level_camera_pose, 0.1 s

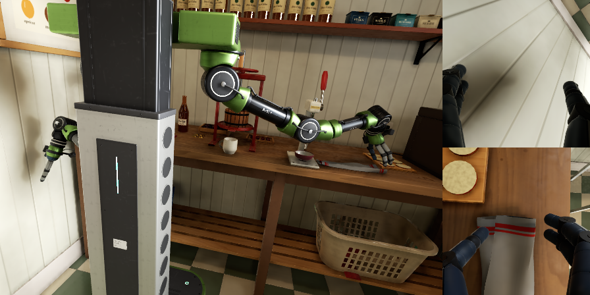R 778 291 996, 47 88 -9, -5 -8 -100, 75, tips 0 -47 146, 12 46 147, -12 46 147. L -803 485 1018, -58 79 21, 33 46 -82, 126, tips 0 75 145, 12 -74 147, -12 -74 147. Camera 1263, 3 29 96, 100 -10 0
R694573499547588491495492400075t500500500i500500500m500500500 L299621504442579521533546418126t500500500i500500500m500500500

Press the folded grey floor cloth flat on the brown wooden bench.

R694574501550586491494493400085t500495500i500505500m500505500
